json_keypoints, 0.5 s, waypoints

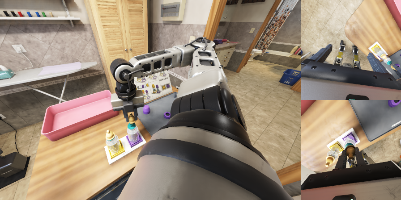R 282 -295 180, -1 -1 -100, -76 -65 1, 26. L 401 44 304, 0 0 -100, 0 -100 0, 110. Base. Head -63 39. Camera 79 -76 507, 35 -70 -62, -89 -45 0
{"right": {"points": [282.4, -293.8, 300.4, 298.9, -280.6, 180.1, 264.1, -310.0, 180.7]}, "left": {"points": [401.2, 43.9, 424.1, 401.5, -21.2, 304.2, 401.3, 108.8, 304.1]}, "base": [0.0, 0.0, 0.000], "head": [-1.099, 0.674]}

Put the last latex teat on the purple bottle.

{"right": {"points": [283.7, -288.8, 291.0, 296.5, -277.8, 170.9, 270.3, -300.0, 171.0]}, "left": {"points": [401.0, 43.2, 424.4, 401.2, -21.9, 304.5, 401.0, 108.1, 304.4]}}
